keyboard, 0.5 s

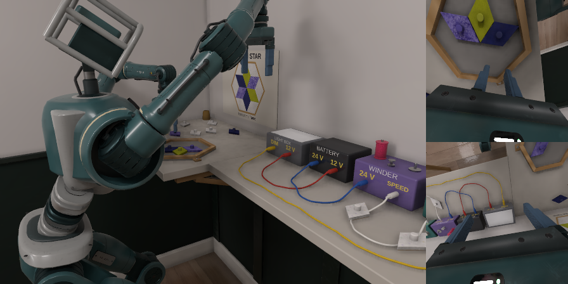R 127 75 969, 0 100 0, -49 0 87, 110. L -175 300 1172, 0 100 -1, -99 0 11, 32. Base. Camera 373, -1 29 96, 100 3 0

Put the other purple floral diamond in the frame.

L> a2 f3 w68 e17
